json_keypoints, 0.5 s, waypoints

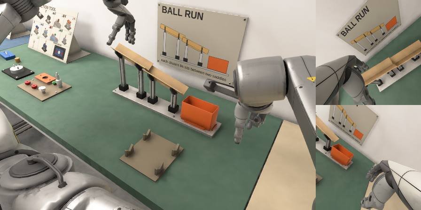R 528 -410 992, 0 0 -100, 100 3 0, 54, tips 13 16 134, 26 86 135, 7 86 135, -11 43 71. L 641 134 1075, -22 11 -97, -98 -6 21, 104, tips 9 10 133, 25 -111 135, 7 -112 136, -11 -113 131. Base. Camera 41 -498 1387, 65 49 -58, 61 -79 1
{"right": {"points": [528.6, -410.1, 1112.1, 491.3, -410.7, 992.1, 565.4, -408.8, 992.0], "thumb": [12.9, 15.8, 133.7], "index": [25.5, 85.8, 134.9], "middle": [6.5, 86.4, 134.9], "ring": [-10.8, 43.5, 71.1]}, "left": {"points": [667.5, 121.7, 1191.8, 581.1, 130.6, 1088.5, 701.8, 138.3, 1062.3], "thumb": [8.7, 10.3, 132.9], "index": [24.9, -110.7, 135.4], "middle": [6.8, -112.3, 135.5], "ring": [-11.3, -112.8, 131.4]}, "base": [0.0, 0.0, 0.000]}

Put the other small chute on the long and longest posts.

{"right": {"points": [528.6, -409.5, 1112.2, 491.0, -410.4, 992.3, 565.6, -408.5, 992.1], "thumb": [12.4, 15.9, 133.6], "index": [25.4, 86.5, 134.9], "middle": [6.6, 86.7, 134.9], "ring": [-10.9, 43.5, 70.7]}, "left": {"points": [556.1, 194.5, 1199.8, 485.4, 196.1, 1084.8, 608.7, 200.7, 1075.6], "thumb": [8.7, 10.4, 133.2], "index": [25.1, -112.5, 134.8], "middle": [6.7, -112.5, 135.5], "ring": [-11.3, -113.0, 131.4]}, "base": [0.0, -0.1, 0.000]}
